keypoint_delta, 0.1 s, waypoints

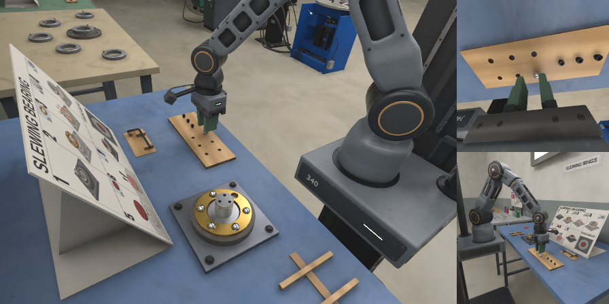R -23 431 644, 0 100 0, -55 0 84, 24. Base. Camera 482, 5 63 77, 100 -8 0

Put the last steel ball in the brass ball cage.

R496527507503501497498500504 B501500500
